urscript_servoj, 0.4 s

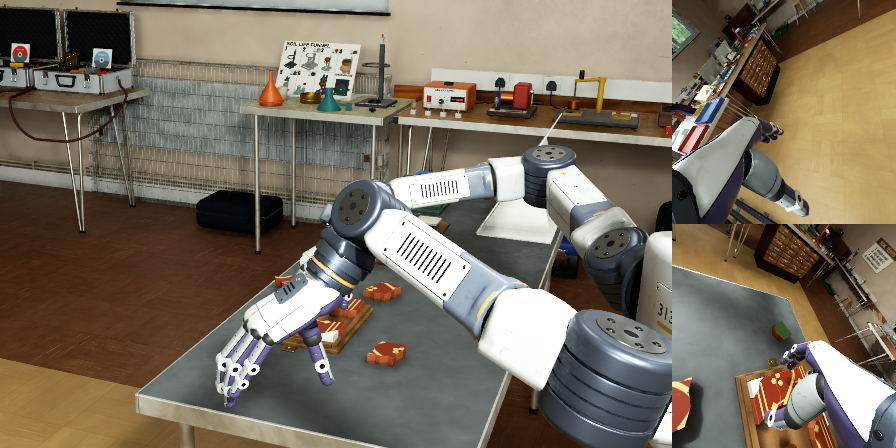R joints 52 106 -62 93 113 -47 -27, 425 -615 72, 0 -5 -100, 99 16 -1, 72, tips 15 3 124, 24 91 125, 7 90 125, -10 40 66, -21 39 60. L joints 105 2 -84 72 -112 88 -111, 619 -88 218, 0 0 -100, -100 0 0, 96, tips 15 12 123, 21 -106 124, 4 -106 125, -13 -107 122, -28 -104 102. Torso joints 519. Base. Camera 796 766 688, -26 -92 -30, -96 27 2
servoj([0.9160, 1.8435, -1.0768, 1.6202, 1.9644, -0.8160, -0.4734]) # right
rq_move(64) # right
set_thumb([0.015, 0.003, 0.124]) # right
set_index([0.024, 0.091, 0.125]) # right
set_middle([0.007, 0.090, 0.125]) # right
set_ring([-0.010, 0.040, 0.066]) # right
set_little([-0.021, 0.039, 0.060]) # right
servoj([1.8360, 0.0403, -1.4727, 1.2601, -1.9569, 1.5298, -1.9322]) # left
rq_move(0) # left
set_thumb([0.015, 0.012, 0.123]) # left
set_index([0.021, -0.106, 0.124]) # left
set_middle([0.004, -0.106, 0.125]) # left
set_ring([-0.013, -0.107, 0.122]) # left
set_little([-0.028, -0.104, 0.102]) # left
set_torso([0.519])
set_base([0.000, 0.000, 0.0000])

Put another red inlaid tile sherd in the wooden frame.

servoj([0.8461, 1.9286, -1.0656, 1.8052, 1.6561, -0.6991, 0.1030]) # right
rq_move(65) # right
servoj([1.8336, 0.0413, -1.4743, 1.2627, -1.9589, 1.5281, -1.9301]) # left
set_torso([0.521])
set_base([0.000, 0.000, 0.0002])
